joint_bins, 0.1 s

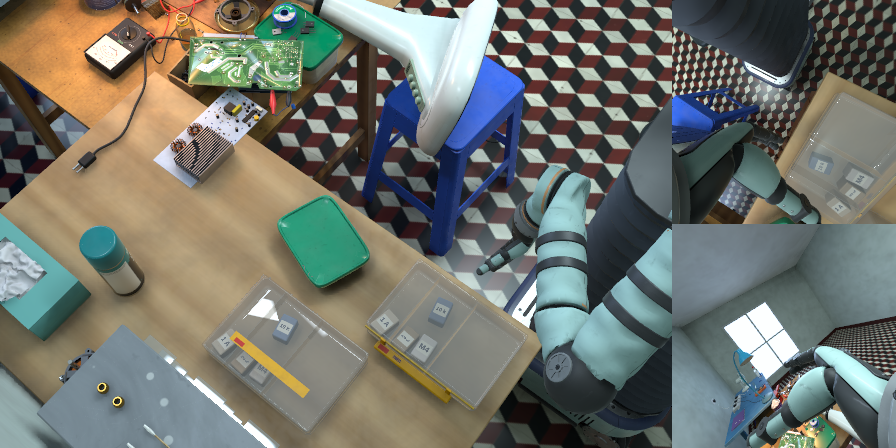R joints 132 29 -100 120 78 -114 -112, 446 79 580, 76 64 -12, 65 -76 3, 81, tips 13 -10 103, 18 89 104, 3 89 105. L joints 2 58 -43 135 56 -116 -5, 245 336 127, 31 78 -55, 0 57 82, 81, tips 12 10 103, 18 -89 104, 4 -90 105. Torso joints 355. Camera 111 849 1254, 31 -33 -89, -78 -63 -4

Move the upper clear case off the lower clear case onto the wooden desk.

done
